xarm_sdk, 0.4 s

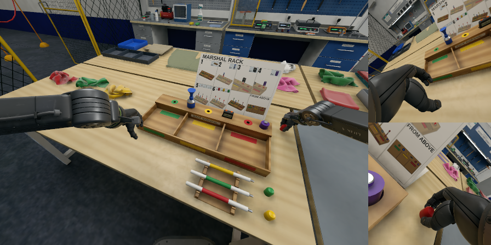R 582 -490 40, 0 0 -100, 94 -34 0, 18, tips 13 24 104, 20 54 105, 5 54 105, -8 33 49, -18 33 44. L 448 162 172, 0 -9 -100, -100 0 0, 42, tips 13 -12 105, 20 -67 105, 5 -67 106, -8 -34 56, -18 -33 50. Base. Head 0 45. Camera 135 -1 525, 71 0 -71, 0 -100 0
right.set_servo_cartesian([582.2, -490.2, 40.0, 179.9, 0.1, 70.2])
right.set_gripper_position(191)
right.move_thumb(12.9, 23.5, 104.5)
right.move_index(19.6, 54.3, 105.1)
right.move_middle(4.7, 54.2, 105.1)
right.move_ring(-8.2, 33.4, 48.8)
right.move_little(-17.9, 32.7, 44.2)
left.set_servo_cartesian([447.8, 162.1, 172.3, -179.8, -5.0, -89.8])
left.set_gripper_position(447)
left.move_thumb(12.8, -11.7, 104.5)
left.move_index(19.8, -66.6, 105.2)
left.move_middle(5.2, -66.9, 105.6)
left.move_ring(-8.0, -33.7, 55.6)
left.move_little(-17.8, -32.7, 49.8)
base.move(0.0, 0.0, 0.0)
head.move(0.0, 45.0)

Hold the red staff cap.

right.set_servo_cartesian([547.5, -472.8, 122.0, 180.4, -0.3, 79.6])
right.set_gripper_position(28)
right.move_thumb(14.9, 43.6, 97.5)
right.move_index(18.6, 45.3, 102.1)
right.move_middle(4.7, 43.2, 101.1)
right.move_ring(-8.2, 33.5, 48.6)
right.move_little(-17.9, 33.7, 43.2)
left.set_servo_cartesian([447.6, 162.3, 172.4, -179.7, -5.0, -89.8])
left.set_gripper_position(452)
left.move_thumb(12.9, -11.7, 104.5)
left.move_ring(-8.0, -33.4, 54.8)
left.move_little(-17.6, -32.7, 49.8)
